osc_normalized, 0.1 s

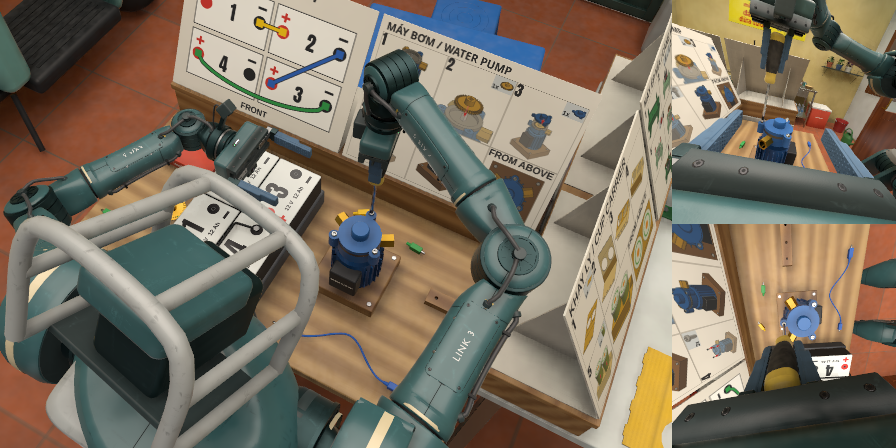R 508 -21 313, 0 -1 -100, -99 -16 0, 29. L 466 128 244, 0 -100 0, -100 0 0, 110. Base. Camera -98 -231 1163, 48 22 -85, 47 -88 3

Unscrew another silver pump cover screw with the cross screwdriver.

[-0.009, -0.003, 0.000, -0.002, -0.011, 0.147, 1.00, 0.000, 0.000, 0.000, 0.000, 0.000, 0.000, -1.00, 0.000, 0.000, 0.000]
